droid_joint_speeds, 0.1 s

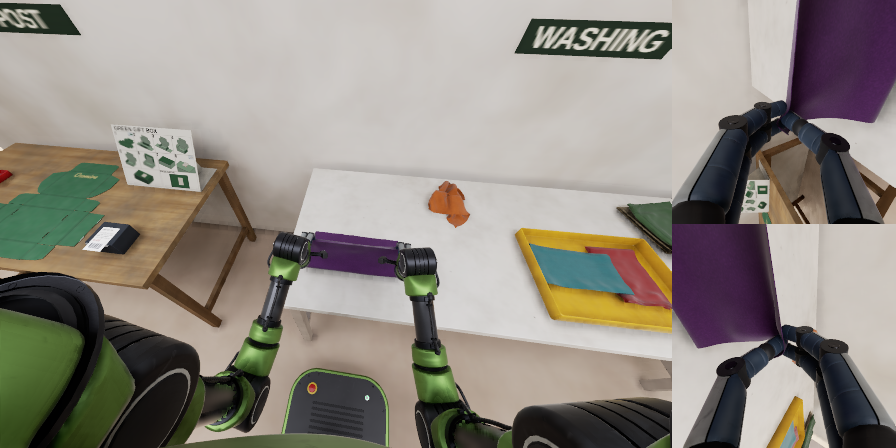R joints -11 -3 119 -4 -99 12, 565 -157 161, 84 -2 -54, 54 -1 84, 0, tips 0 -5 146, 12 4 147, -12 2 147. L joints -8 -4 120 -2 -99 6, 562 171 162, 84 -1 -54, -54 1 -84, 0, tips 0 5 146, 12 -5 147, -12 -5 148. Torso joints 642. Base. Head 8 52. Camera 107 11 861, 61 9 -79, 14 -99 0

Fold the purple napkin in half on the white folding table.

[0.04, 0.21, -0.26, 0.03, -0.06, -0.03, 1.00, 0.000, 0.000, 0.000, 0.000, 0.000, 0.000, 0.000, 0.000, 0.000, 0.05, 0.19, -0.26, 0.05, -0.03, -0.03, 1.00, 0.000, 0.000, 0.000, 0.000, 0.000, 0.000, 0.000, 0.000, 0.000, 0.000, 0.000, 0.000, 0.00, 0.00, 0.00]
